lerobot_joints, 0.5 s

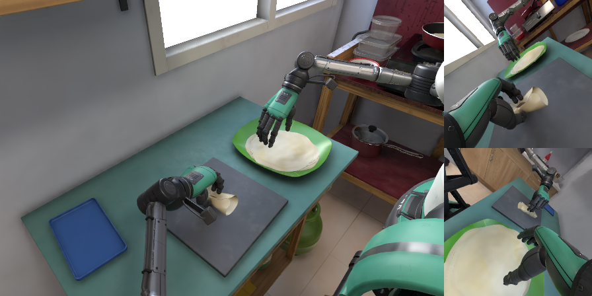R joints 68 60 -60 94 108 -76 -63, 488 -222 77, 0 0 -100, 1 100 0, 88, tips 14 -4 125, 21 99 126, 4 99 126, -13 99 122, -27 97 106. L joints 53 48 -55 97 104 -51 -54, 498 66 35, 6 -32 -94, -18 93 -33, 25, tips 15 -28 124, 24 -67 125, 7 -68 125, -10 -40 65, -21 -39 58. Torso joints 229. Base. Camera 150 411 611, 51 -57 -65, -74 -67 0
{"right_j1.pos": 68.1, "right_j2.pos": 60.4, "right_j3.pos": -60.0, "right_j4.pos": 94.2, "right_j5.pos": 108.5, "right_j6.pos": -76.0, "right_j7.pos": -63.1, "right_grip.pos": 92, "right_thumb_x.pos": 14.5, "right_thumb_y.pos": -4.3, "right_thumb_z.pos": 125.0, "right_index_x.pos": 21.2, "right_index_y.pos": 98.9, "right_index_z.pos": 125.7, "right_middle_x.pos": 3.7, "right_middle_y.pos": 98.6, "right_middle_z.pos": 125.6, "right_ring_x.pos": -12.7, "right_ring_y.pos": 99.0, "right_ring_z.pos": 122.0, "right_little_x.pos": -27.4, "right_little_y.pos": 97.3, "right_little_z.pos": 105.9, "left_j1.pos": 53.4, "left_j2.pos": 47.7, "left_j3.pos": -55.3, "left_j4.pos": 97.5, "left_j5.pos": 103.8, "left_j6.pos": -51.5, "left_j7.pos": -53.8, "left_grip.pos": 26, "left_thumb_x.pos": 15.0, "left_thumb_y.pos": -27.5, "left_thumb_z.pos": 124.2, "left_index_x.pos": 23.9, "left_index_y.pos": -66.9, "left_index_z.pos": 125.5, "left_middle_x.pos": 6.7, "left_middle_y.pos": -67.7, "left_middle_z.pos": 125.1, "left_ring_x.pos": -10.0, "left_ring_y.pos": -39.9, "left_ring_z.pos": 65.3, "left_little_x.pos": -21.2, "left_little_y.pos": -39.4, "left_little_z.pos": 58.5, "t1.pos": 229.0, "forward.pos": 0.0, "left.pos": 0.0, "turn_left.pos": 0.0}

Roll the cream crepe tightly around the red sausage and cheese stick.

{"right_j1.pos": 68.1, "right_j2.pos": 60.4, "right_j3.pos": -60.0, "right_j4.pos": 94.1, "right_j5.pos": 108.5, "right_j6.pos": -76.1, "right_j7.pos": -63.1, "right_grip.pos": 92, "right_thumb_x.pos": 14.6, "right_thumb_y.pos": -3.9, "right_thumb_z.pos": 125.0, "right_index_x.pos": 21.1, "right_index_y.pos": 98.8, "right_index_z.pos": 125.7, "right_middle_x.pos": 3.7, "right_middle_y.pos": 98.8, "right_middle_z.pos": 125.6, "right_ring_x.pos": -12.8, "right_ring_y.pos": 99.3, "right_ring_z.pos": 122.0, "right_little_x.pos": -27.6, "right_little_y.pos": 98.5, "right_little_z.pos": 105.4, "left_j1.pos": 53.0, "left_j2.pos": 47.3, "left_j3.pos": -55.1, "left_j4.pos": 97.2, "left_j5.pos": 104.1, "left_j6.pos": -51.0, "left_j7.pos": -54.2, "left_grip.pos": 21, "left_thumb_x.pos": 15.0, "left_thumb_y.pos": -30.4, "left_thumb_z.pos": 124.3, "left_index_x.pos": 24.0, "left_index_y.pos": -64.1, "left_index_z.pos": 125.5, "left_middle_x.pos": 6.7, "left_middle_y.pos": -66.0, "left_middle_z.pos": 125.0, "left_ring_x.pos": -9.7, "left_ring_y.pos": -40.8, "left_ring_z.pos": 63.0, "left_little_x.pos": -21.3, "left_little_y.pos": -39.4, "left_little_z.pos": 57.6, "t1.pos": 228.8, "forward.pos": 0.1, "left.pos": 0.0, "turn_left.pos": 0.0}
